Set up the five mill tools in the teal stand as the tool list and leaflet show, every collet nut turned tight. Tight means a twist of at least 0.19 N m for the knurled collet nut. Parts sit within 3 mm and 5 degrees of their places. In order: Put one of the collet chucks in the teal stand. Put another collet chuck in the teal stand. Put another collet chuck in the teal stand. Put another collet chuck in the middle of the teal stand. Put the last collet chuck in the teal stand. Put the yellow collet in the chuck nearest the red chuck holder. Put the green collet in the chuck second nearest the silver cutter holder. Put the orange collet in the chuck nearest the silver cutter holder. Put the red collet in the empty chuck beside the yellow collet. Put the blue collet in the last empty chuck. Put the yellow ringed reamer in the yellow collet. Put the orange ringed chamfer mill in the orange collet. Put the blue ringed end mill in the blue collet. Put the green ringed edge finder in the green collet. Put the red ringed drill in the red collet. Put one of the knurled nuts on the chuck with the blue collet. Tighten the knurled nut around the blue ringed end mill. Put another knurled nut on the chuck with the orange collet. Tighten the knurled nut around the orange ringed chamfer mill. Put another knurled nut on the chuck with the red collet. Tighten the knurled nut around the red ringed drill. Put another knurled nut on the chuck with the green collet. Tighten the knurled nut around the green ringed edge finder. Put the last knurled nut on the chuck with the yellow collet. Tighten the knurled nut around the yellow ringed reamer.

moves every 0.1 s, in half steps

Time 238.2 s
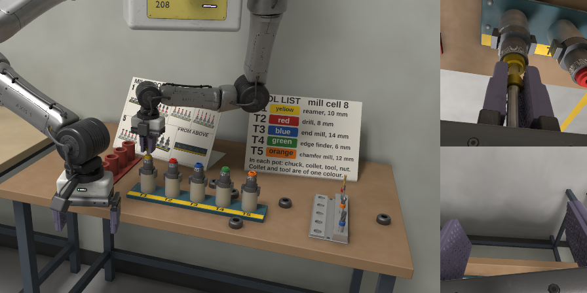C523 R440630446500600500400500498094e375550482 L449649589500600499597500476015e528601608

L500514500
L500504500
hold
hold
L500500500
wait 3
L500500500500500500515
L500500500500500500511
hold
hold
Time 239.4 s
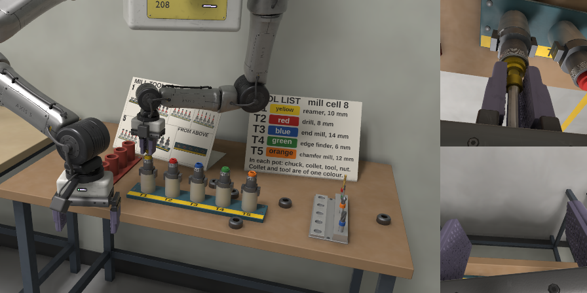C523 R440630446500600500400500498094e375550482 L449650589500600499597500476021e528601608

hold
hold
hold
hold
hold
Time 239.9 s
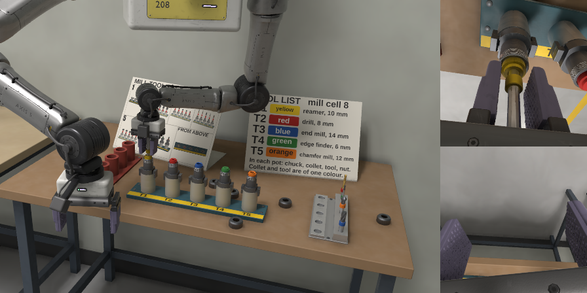C523 R440630446500600500400500498094e375550482 L449650589500600499597500476026e528601608

L500478500
L500452500
L500420500
L503398501500502500500e491498508
L513386499e494498506
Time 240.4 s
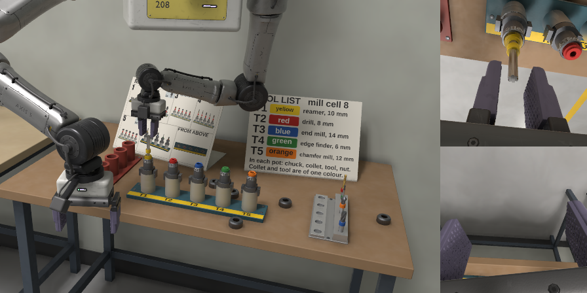C523 R440630446500600500400500498094e375550482 L449632589499600499597500475026e528601610

L532396496499500498514e505498504
L569444491e548500503
L605496487e597498501
L624526483e626492500
L625530485500500500500e631480500
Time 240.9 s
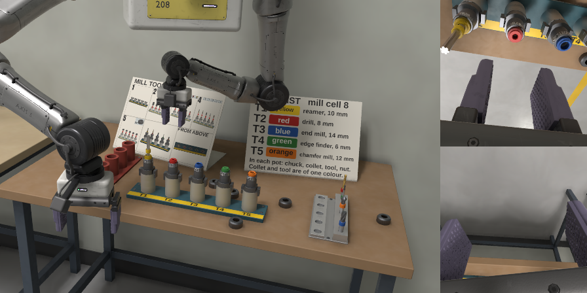C523 R440631446500600500400500498094e375550482 L472625586500600499597500475040e544600610

L622530484e632470499
L624530483e632460497
L622530484e626448496
L622530484e624438497
L622528484e617428496
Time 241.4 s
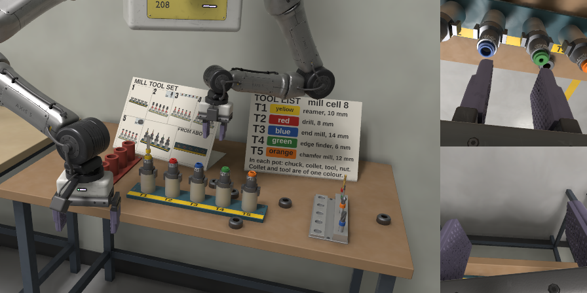C523 R440630446500600500400500498094e375550482 L501632582500600499597500475040e578588610

L622528484e612420495
L622530484
L622530484
L622530484
L620528485
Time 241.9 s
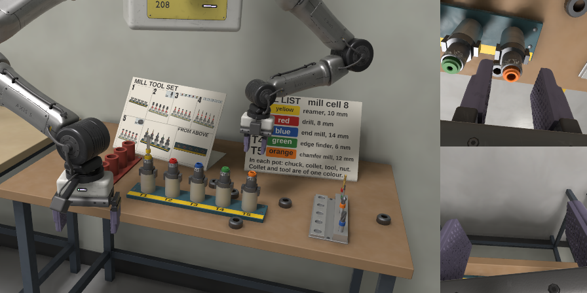C523 R440630446500600500400500498094e375550482 L536640578500600499597500475040e604566609

L622530484502500499500
L622528484
L622528484
L622528484
L620530485
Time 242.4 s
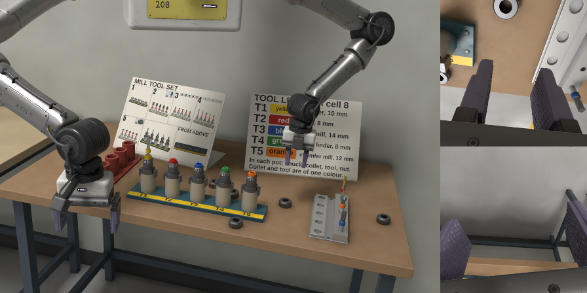C523 R440630446500600500400500498094e375550482 L568648573500600500597500475040e616547607

L622530484
L622528484
L620528485
L614536486
L599544488
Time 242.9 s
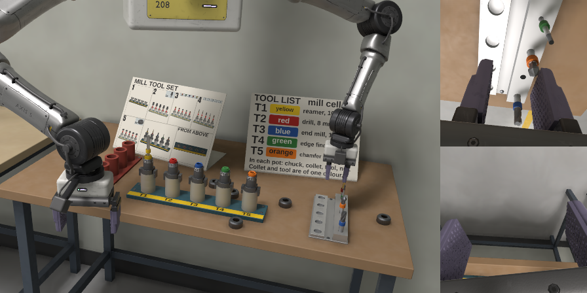C523 R440630446500600500400500498094e375550482 L599657570500600500597500475040e619539605

L562548493
L526546497e492532482
L504530500
hold
hold
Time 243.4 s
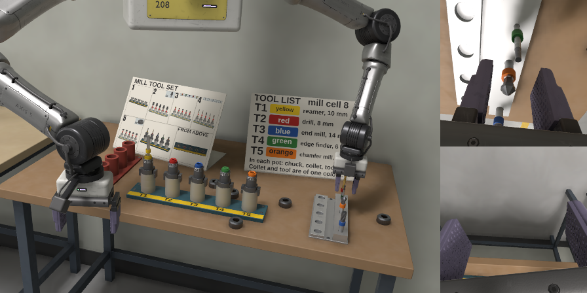C523 R440630446500600500400500498094e375550482 L605664569500600500597500475040e618544602

hold
L494512481
L489524465
L487534461
L491538475
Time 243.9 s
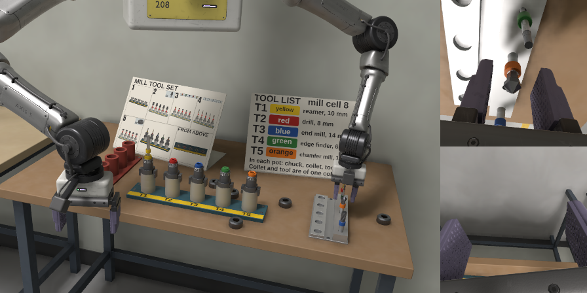C523 R440630446500600500400500498094e375550482 L603669563500600500597500475040e616550599

L496538489
L498534497
L500522500
hold
hold
L502498499500500500469
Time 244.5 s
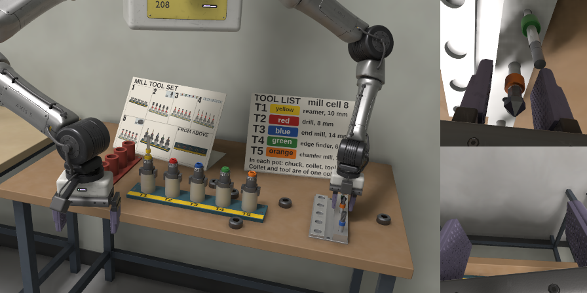C523 R440630446500600500400500498094e375550482 L602675562500600500597500475040e613556597

hold
hold
hold
hold
hold
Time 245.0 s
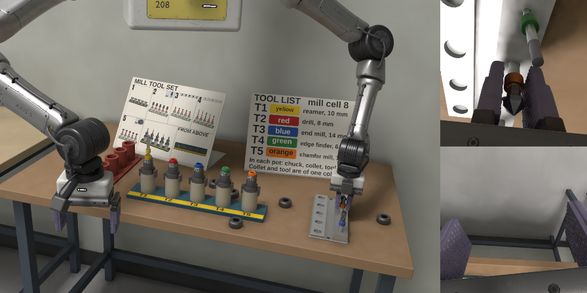C523 R440630446500600500400500498094e375550482 L603675562500600500597500475021e613556597

hold
hold
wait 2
L500478500
L500452500
L501418502
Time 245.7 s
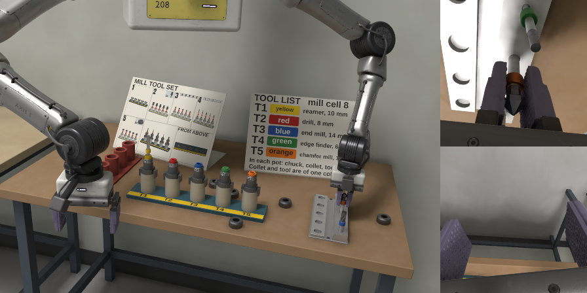C523 R440630446500600500400500498094e375550482 L603671562500600500597500475017e615552598

L497398502
L476394502
L446408503
L412436506
L389460507
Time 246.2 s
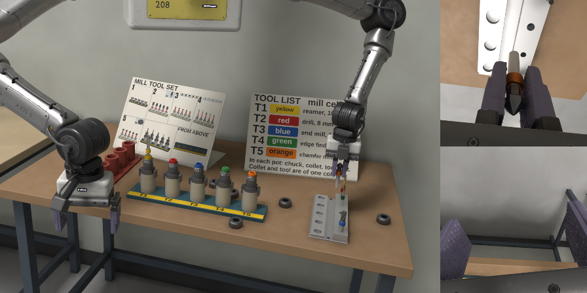C523 R440631446500600500400500498094e375550482 L593647563500600500597500475017e620536604

L377474509
L374476509
L377476509
L376476508e477562488
L379476508
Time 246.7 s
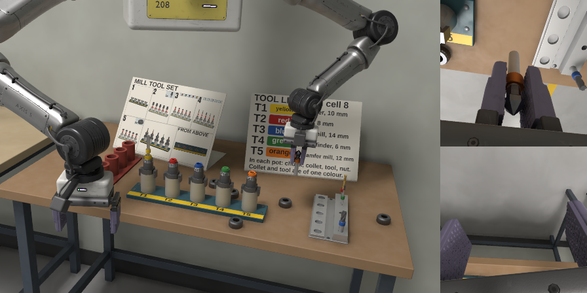C523 R440630446500600500400500498094e375550482 L561640565500600500597500475017e616548603

L380476508
L382478511
L390482509
L422504505
L460526502
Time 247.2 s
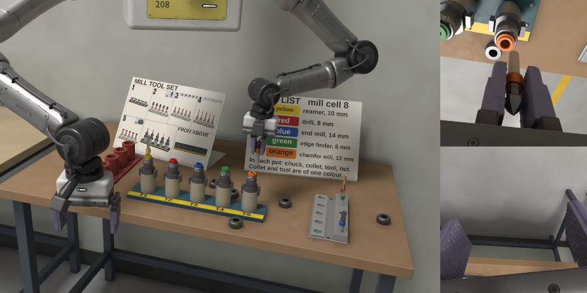C523 R440630446500600500400500498094e375550482 L533636567500600500597500475017e604568601

L489524501
hold
hold
hold
L500506500
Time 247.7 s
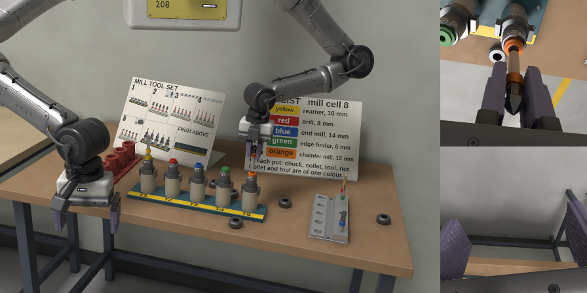C523 R440630446500600500400500498094e375550482 L531639567500600500597500475017e602570600

L501512502
L501514502
L500512500
L500516500
L500520500
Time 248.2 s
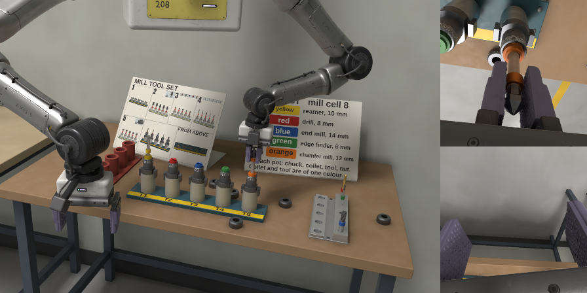C523 R440630446500600500400500498094e375550482 L531643567500600500597500475017e602571601

L500524500
L500526500
L500526500
L500524500
L500514500
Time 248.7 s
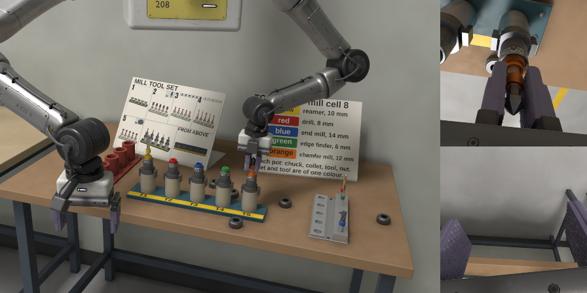C523 R440630446500600500400500498094e375550482 L531650567500600500597500475017e600573601

hold
hold
L500502500500500500514
L500502500500500500511
hold
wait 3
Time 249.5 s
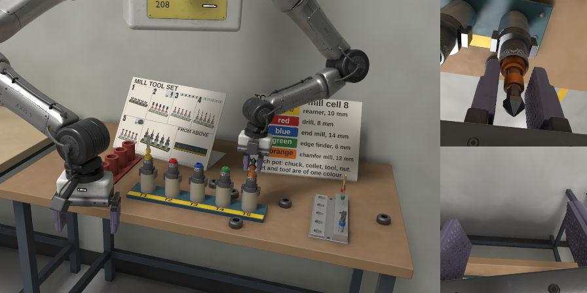C523 R440631446500600500400500498094e375550482 L531650567500600500597500475028e599574601

hold
hold
L500476500
L500450500e516484496
L500418500e525474495
L505402497500500500512
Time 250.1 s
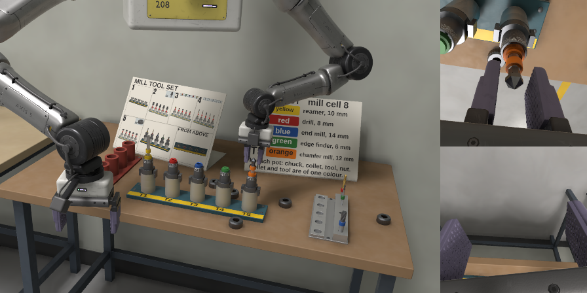C523 R440630446500600500400500498094e375550482 L531641567500600500597500475028e602571600

L533420489
L565460477
L592508467
L600542462
L604558460
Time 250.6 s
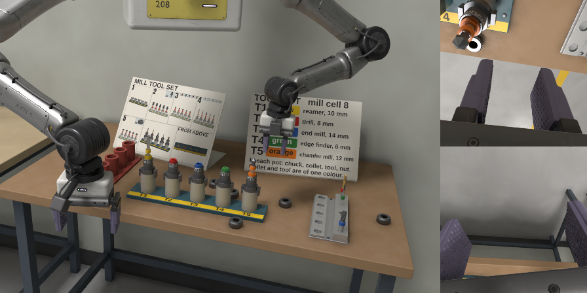C523 R440630446500600500400500498094e375550482 L548634561500600500597500475040e613556600

L604560460
L605560462
L605560462
L605560462
L605560462
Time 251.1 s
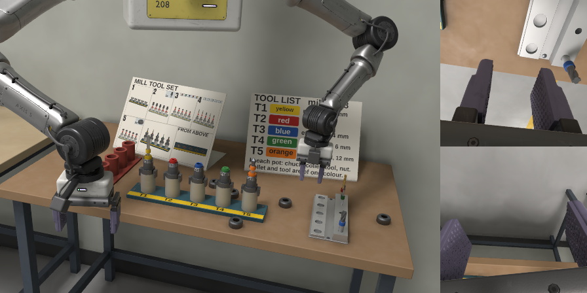C523 R440630446500600500400500498094e375550482 L575650551500600500597500475040e616550598

L600558462
L594554463
L574542472
L551528481
L526514493
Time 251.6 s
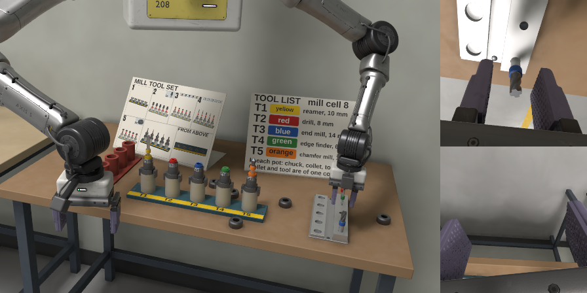C523 R440630446500600500400500498094e375550482 L597662543499600500597501475040e615554593

hold
L500500500
hold
L498502497
L494514481e494514481
L489528465
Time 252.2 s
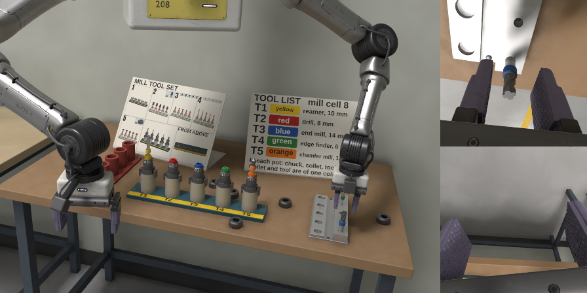C523 R440631446500600500400500498094e375550482 L597665540500600500597500475040e614555591

L488538463
L492542477
L496542489
L500536496
L500522500
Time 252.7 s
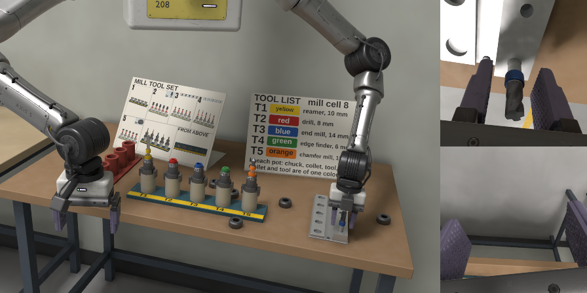C523 R440630446500600500400500498094e375550482 L596674535500600500597500475040e609564585

hold
hold
L499500498500500500469
hold
hold
hold
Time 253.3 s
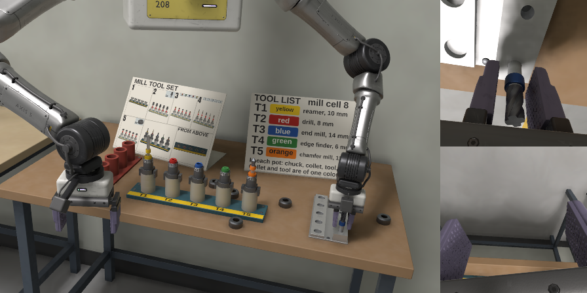C523 R440630446500600500400500498094e375550482 L596676535500600500597500475025e608565584

hold
hold
hold
hold
L500476500
L500450500
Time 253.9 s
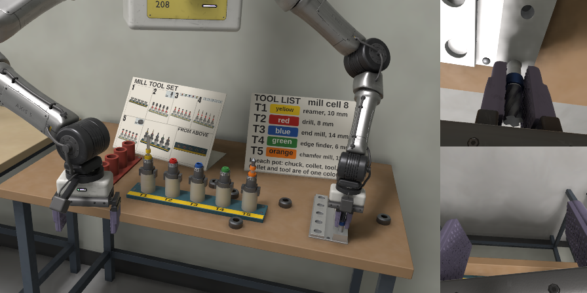C523 R440630446500600500400500498094e375550482 L596674535500600500597500475017e609564585

L498418501
L489396501
L475384500
L457386501
L434400500
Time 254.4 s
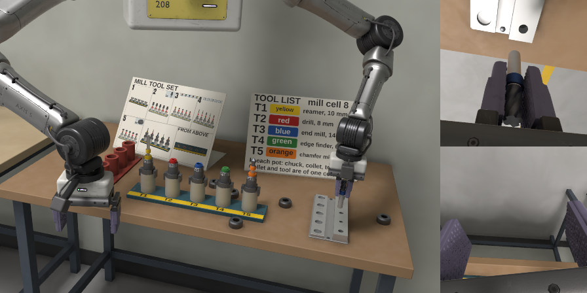C523 R440630446500600500400500498094e375550482 L591648536500600500597500475017e617548592

L414414502
L396436503
L386454505e490526478
L377472505
L373482502
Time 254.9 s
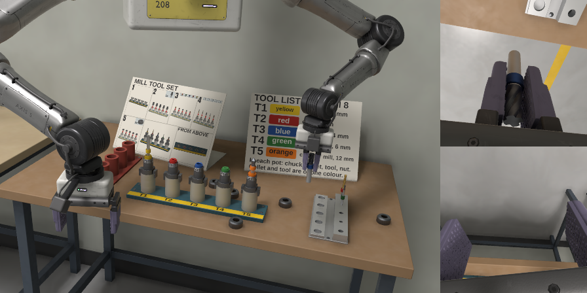C523 R440631446500600500400500498094e375550482 L564632537500600500597500475017e616551589

L374490504
L376492503
L377492505
L374492509
L376492517e421580457
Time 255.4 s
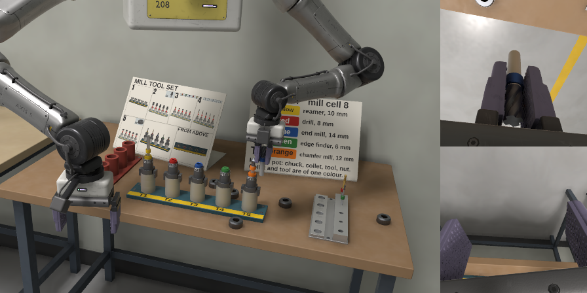C523 R440630446500600500400500498094e375550482 L531630538500600500597500475017e601573579

L380490528e417574466
R500500500 L389490551e419566486
L399490570
L415492589
L429494602
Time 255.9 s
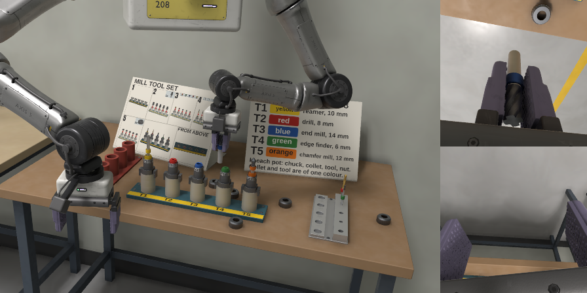C523 R440630446500600500400500498094e375550482 L503627552500600500597500475017e581590577

L438496610
L446502608e456526552
L458526585
L472552560
L485562531
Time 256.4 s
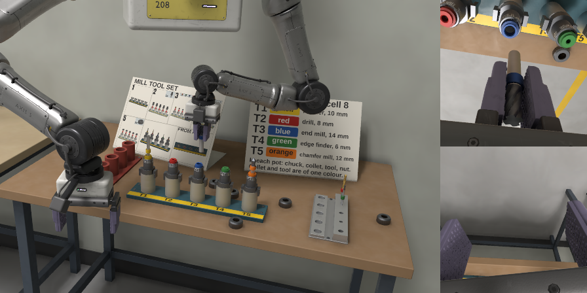C523 R440630446500600500400500498094e375550482 L491632576500600500597500475017e571596590

L495552512
L500530500
L502510499
hold
hold
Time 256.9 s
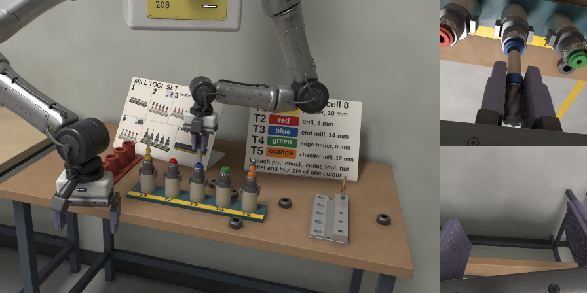C523 R440630446500600500400500498094e375550482 L490640578500600500597500475017e571595591

L500504500
L500510500
L500512500
L500512500
L500516500
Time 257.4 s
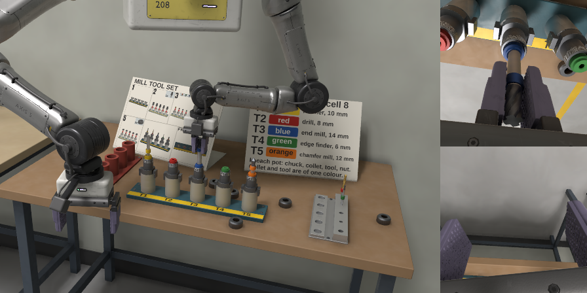C523 R440630446500600500400500498094e375550482 L490642578500600500597500475017e571595591

L500520500e501500493
L500524500
L500526500
L500526500
L500522500
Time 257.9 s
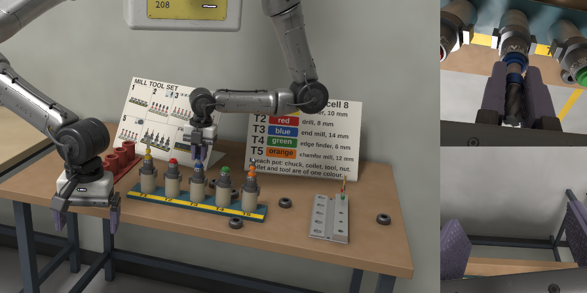C523 R440631446500600500400500498094e375550482 L490649578500600500597500475017e571596591

L500514500
hold
hold
L500500500500500500514
L500500500500500500511
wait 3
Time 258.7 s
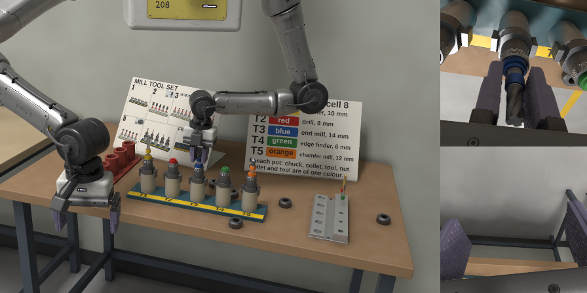C523 R440630446500600500400500498094e375550482 L490650578500600500597500475027e570596591

hold
hold
hold
L500476500
L501446497
L505416488e508496489
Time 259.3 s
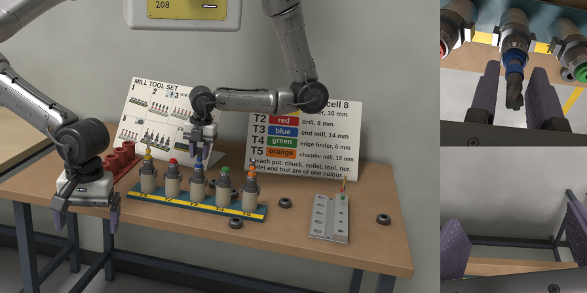C523 R440630446500600500400500498094e375550482 L490647578500600500597500475028e571595591

L515406473
L535438437
L557482410
L584510409e573458459
L604516432500500500506e591442479
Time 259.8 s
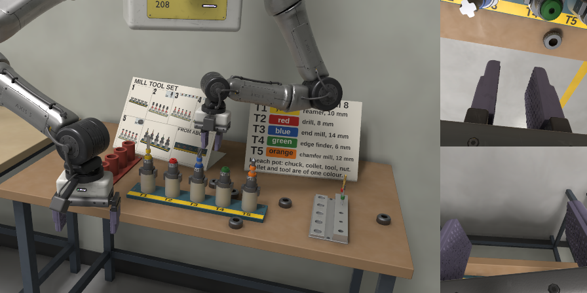C523 R440630446500600500400500498094e375550482 L501633562500600500597500475028e581590583

L619514475e604426513
L627510509e605410540
L629510529e600398552
L628510532
L627508534
